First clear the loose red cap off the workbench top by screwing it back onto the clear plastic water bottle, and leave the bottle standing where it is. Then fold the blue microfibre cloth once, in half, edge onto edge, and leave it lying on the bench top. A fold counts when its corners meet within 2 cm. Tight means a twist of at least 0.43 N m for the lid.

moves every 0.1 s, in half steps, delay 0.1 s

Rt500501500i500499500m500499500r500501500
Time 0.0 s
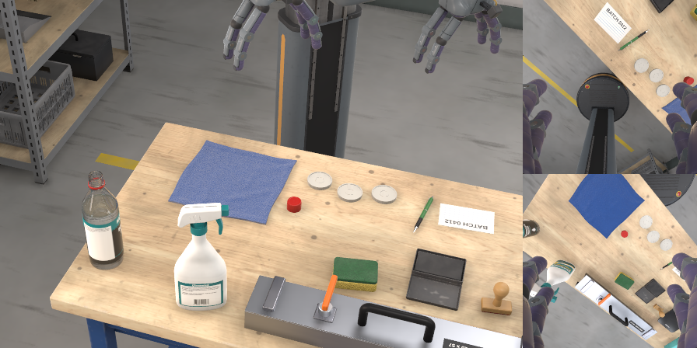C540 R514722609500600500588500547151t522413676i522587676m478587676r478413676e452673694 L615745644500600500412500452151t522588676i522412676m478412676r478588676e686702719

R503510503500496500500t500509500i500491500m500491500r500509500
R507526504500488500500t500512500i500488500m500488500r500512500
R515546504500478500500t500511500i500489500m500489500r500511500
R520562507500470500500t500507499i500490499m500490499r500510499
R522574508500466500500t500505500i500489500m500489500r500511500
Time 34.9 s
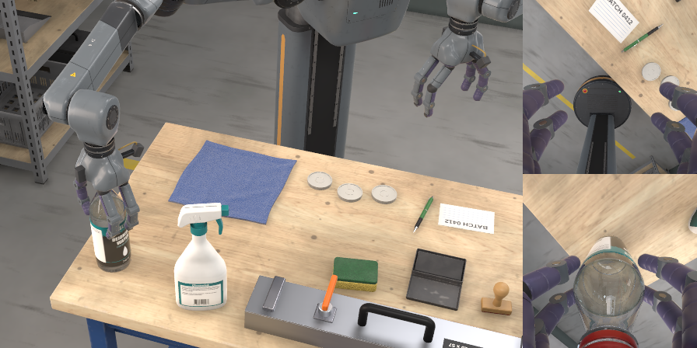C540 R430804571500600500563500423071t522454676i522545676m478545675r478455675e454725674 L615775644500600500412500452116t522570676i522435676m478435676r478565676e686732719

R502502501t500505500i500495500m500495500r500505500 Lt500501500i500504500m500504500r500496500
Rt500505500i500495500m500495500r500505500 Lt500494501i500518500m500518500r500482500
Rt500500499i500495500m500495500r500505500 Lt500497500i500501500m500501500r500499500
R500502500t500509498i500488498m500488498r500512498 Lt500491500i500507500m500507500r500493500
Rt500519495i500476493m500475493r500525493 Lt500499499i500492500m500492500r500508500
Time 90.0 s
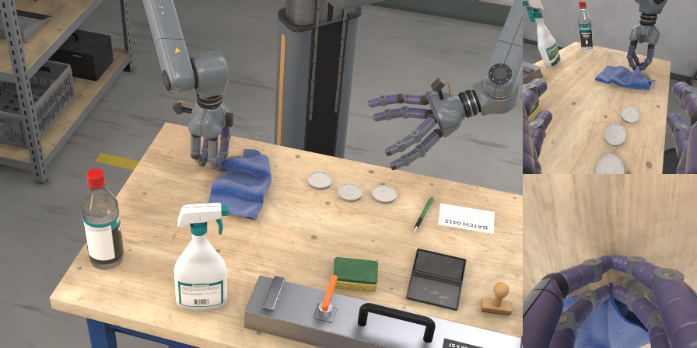C540 R479831650500600500531500595000t522496676i522509677m478510676r478493677e440688713 L579789628407536489488500599151t522588676i522412676m478412676r478588676e671694709

hold
hold
hold
hold
hold
hold
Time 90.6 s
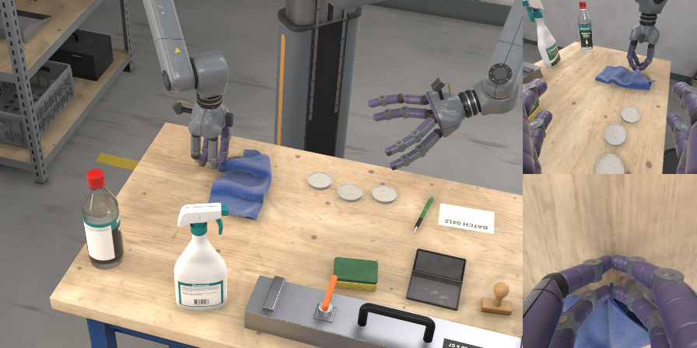C540 R479831650500600500530500595000t522496676i522509677m478510676r478494677e440688713 L579789628407536489488500599151t522588676i522412676m478412676r478588676e671694709

hold
hold
hold
hold
hold
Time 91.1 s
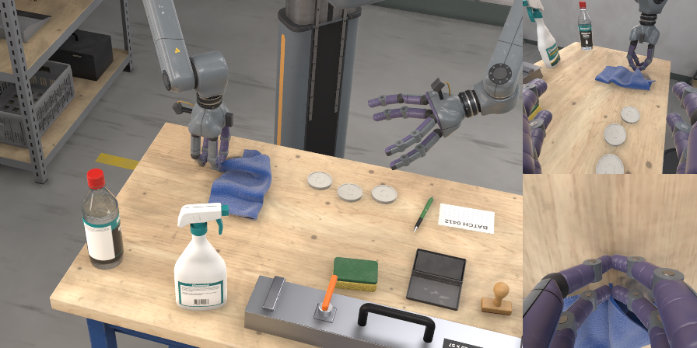C540 R479831650500600500531500595000t522496676i522509677m478511677r478494677e440688713 L579789628407536489488500599151t522588676i522412676m478412676r478588676e671694709

hold
hold
hold
hold
hold
hold
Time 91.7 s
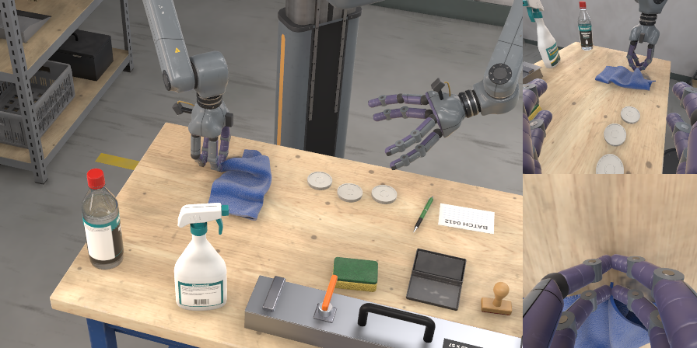C540 R479831650500600500531500595000t522496676i522509677m478510676r478494677e440688713 L579789628407536489488500599151t522588676i522412676m478412676r478588676e671694709

hold
hold
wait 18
R505496507500504500500
R511490515497508500500
R516486524496512502500
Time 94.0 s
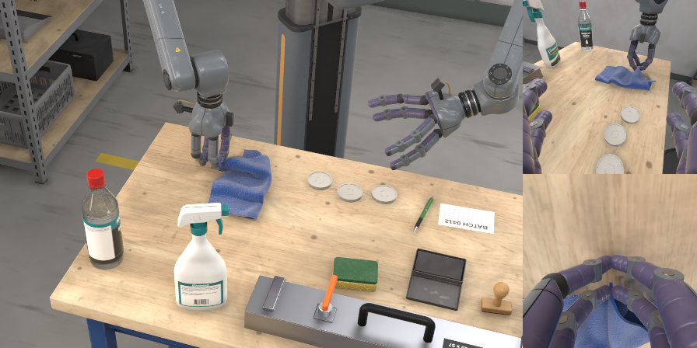C540 R479830651500600500532500595000t522496676i522509677m478510676r478494677e440688713 L579789628407536489488500599151t522588676i522412676m478412676r478588676e671694709

R521484531496516502500
R525484532496518502500
R525486532495518503500
R525490532495518503500
R527496530495518503500
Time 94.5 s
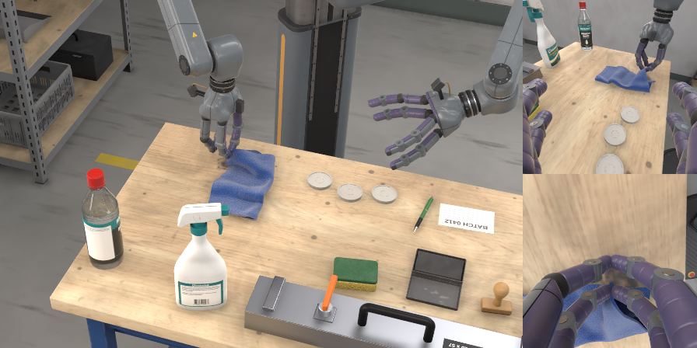C540 R485826659497600494547506588000t522496676i522509677m478510676r478494677e442682718 L579789628407536489489500599151t522588676i522412676m478412676r478588676e671694709

R528500529495518503500
R528504529493518505500
R528508529493518505500
R528508526493516505500
R522506521496512505500
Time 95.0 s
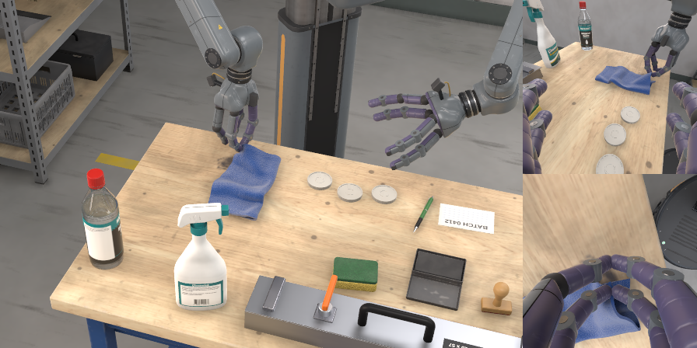C540 R493827667492599489560513579000t522496676i522509677m478510677r478494677e442682718 L579789628407536489488500599151t522588676i522412676m478412676r478588676e671694709

R516506516497510503500
R508504509
hold
hold
hold
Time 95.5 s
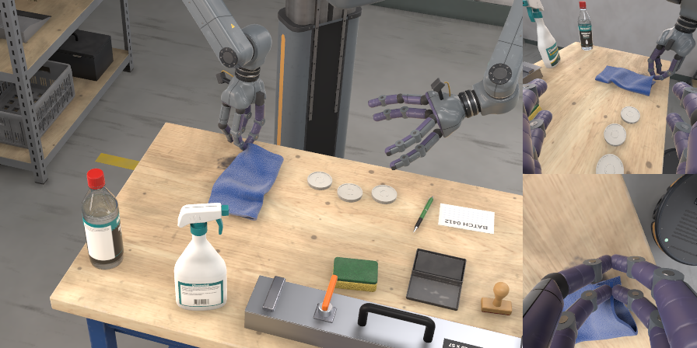C540 R495828669490599488565516575000t522496676i522509677m478511677r478494677e441685716 L579789628407536489488500599151t522588676i522412676m478412676r478588676e671694709

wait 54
R500504503
R500510506
R499514507
R498512506t500525486m500464479
R497506503t500516490i500474485m500473485r500526484
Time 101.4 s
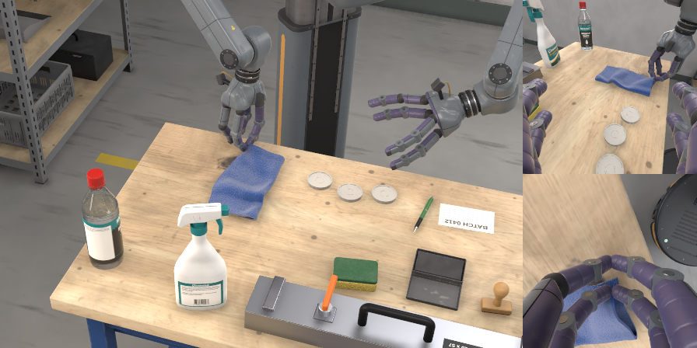C540 R495830670490599488565516575000t522496676i522509677m478511677r478494677e441686715 L579789628407536489488500599151t522588676i522412676m478412676r478588676e671694709

Rt500499497i500494495m500492495r500505495
R502500501t500487500i500508499m500506499r500490499
Rt500487500i500510500m500508499r500488499
Rm500509500r500488500
Rm500505501r500494501
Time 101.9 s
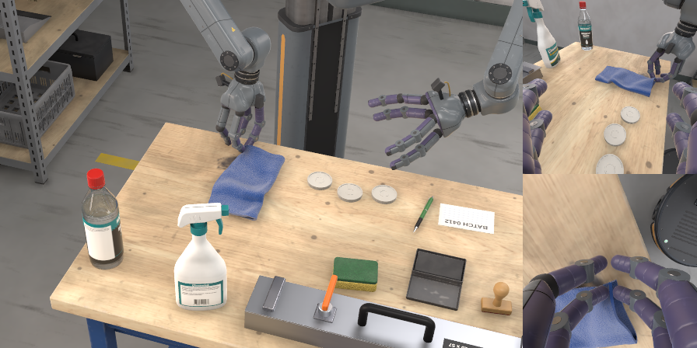C540 R495831671490599488565516575004t522488675i522511675m478513675r478489675e441686714 L579789628407536489488500599151t522588676i522412676m478412676r478588676e671694709

Rm500501500
R499498502m500499500r500501500
R497492503m500499500
R495484503e502488525
R492476504e506480534
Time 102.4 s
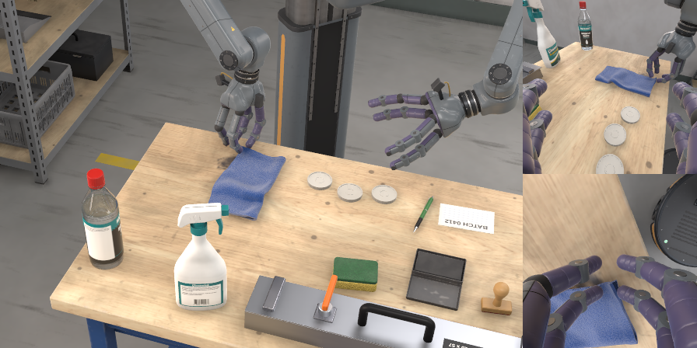C540 R495830671490599488565516575017t522482676i522518676m478518676r478481676e441685715 L579789628407536489488500599151t522588676i522412676m478412676r478588676e671694709

R485470503500498500500t500495500i500505500m500505500r500496500
R466468484502492494500t500488500i500512500m500512500r500488500
R447470463503486487500e529442530
R439478448506484484500e523456519
R438484443504484483500i500503500m500503500e508488522
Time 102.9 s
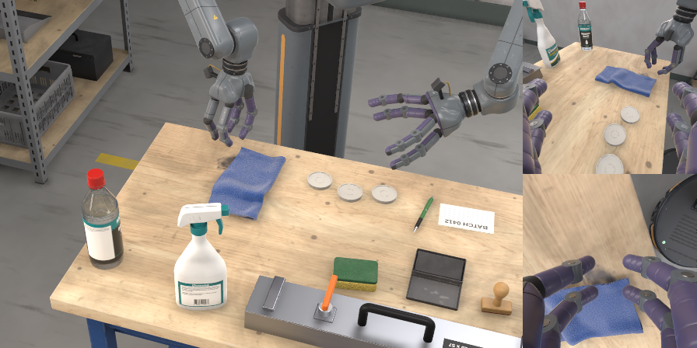C540 R488823668495599489561512578037t522472676i522527676m478527676r478473676e446675724 L579789628407536489489500599151t522588676i522412676m478412676r478588676e671694709

R438488437503482484500e490518528
R436490430501480483500e479538516
R438496424501480480500
R443504415497480482500
R451512412493480484500
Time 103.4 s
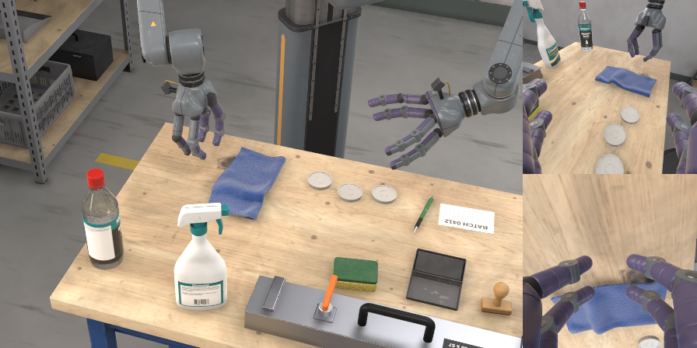C540 R472819650512599494548500588041t522470676i522530676m478530676r478470676e443680728 L579789628407536489488500599151t522588676i522412676m478412676r478588676e671694709

R457514409492480485500
R463514417492484488500
R472510437492488491500
R483506462495492493500e493534484
R493502484497496497500
